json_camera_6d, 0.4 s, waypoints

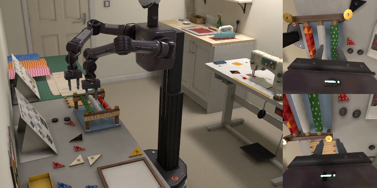R -453 -41 2079, -2 91 41, -90 16 -40, 42. L -312 28 1941, 1 94 34, -96 10 -26, 42. Base. Camera 997, 1 -91 -41
{"right": {"position": [-0.453, -0.041, 2.079], "rotation": [0.430, 0.376, -0.821, -0.903, 0.159, -0.400], "gripper": 0.042}, "left": {"position": [-0.312, 0.028, 1.941], "rotation": [0.281, 0.325, -0.903, -0.960, 0.102, -0.261], "gripper": 0.042}, "base": [0.000, 0.000, 0.000]}

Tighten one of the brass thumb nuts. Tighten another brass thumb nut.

{"right": {"position": [-0.453, -0.040, 2.079], "rotation": [0.429, 0.376, -0.821, -0.903, 0.159, -0.399], "gripper": 0.042}, "left": {"position": [-0.316, 0.045, 1.903], "rotation": [0.787, 0.226, -0.573, -0.616, 0.312, -0.723], "gripper": 0.042}, "base": [0.000, 0.000, -0.001]}
